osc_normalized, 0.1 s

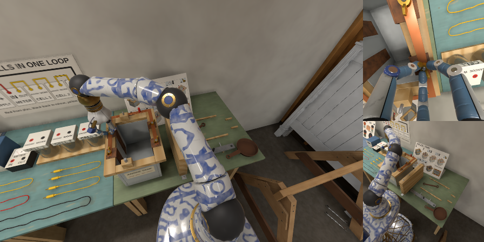R 526 329 226, -1 -1 -100, 69 72 -1, 12, tips 0 -14 146, 13 7 146, -12 5 145. Base. Camera 16 128 774, 64 -19 -74, -29 -96 0

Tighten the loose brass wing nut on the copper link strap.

[0.002, -0.002, -0.003, 0.003, -0.006, -0.348, 1.00, 0.000, 0.000, 0.000, 0.000, 0.000, 0.000, 0.000, 0.000, 0.000, 0.000, 0.000, 0.000]
